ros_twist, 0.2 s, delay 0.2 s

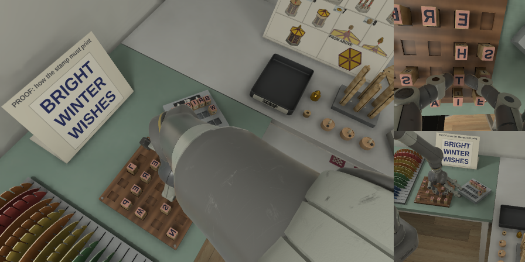R 533 135 35, 3 -6 -100, 48 -88 7, 17, tips 0 -22 175, 30 125 157, 0 18 178, -30 124 158. Camera 310 263 749, 40 -28 -87, -51 -86 5

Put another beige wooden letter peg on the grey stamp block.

twist: {linear: {x: 0.000, y: 0.000, z: 0.023}, angular: {x: 0.00, y: 0.00, z: 0.00}}
gripper: {position: 0.000}
thumb: {thumb_x: 0.000, thumb_y: 0.000, thumb_z: 0.000}
index: {index_x: 0.000, index_y: -0.025, index_z: 0.018}
middle: {middle_x: 0.000, middle_y: 0.000, middle_z: 0.000}
ring: {ring_x: 0.000, ring_y: -0.030, ring_z: 0.021}
